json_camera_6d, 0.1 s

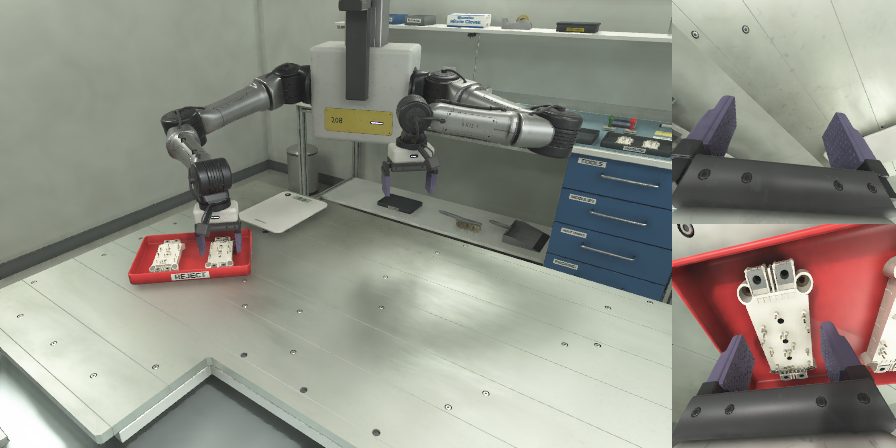R -270 51 1088, 1 89 45, -99 7 -13, 72. L 169 -86 1092, 0 89 46, -99 6 -11, 94. Base. Camera 576, 0 -89 -46
{"right": {"position": [-0.270, 0.051, 1.088], "rotation": [0.150, 0.446, -0.882, -0.989, 0.073, -0.132], "gripper": 0.072}, "left": {"position": [0.169, -0.086, 1.092], "rotation": [0.127, 0.454, -0.882, -0.992, 0.058, -0.112], "gripper": 0.094}, "base": [0.000, 0.000, 0.000]}

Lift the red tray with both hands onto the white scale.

{"right": {"position": [-0.287, 0.020, 1.070], "rotation": [0.149, 0.447, -0.882, -0.989, 0.072, -0.131], "gripper": 0.059}, "left": {"position": [0.119, -0.072, 1.091], "rotation": [0.127, 0.453, -0.883, -0.992, 0.057, -0.113], "gripper": 0.077}, "base": [0.000, 0.000, 0.000]}
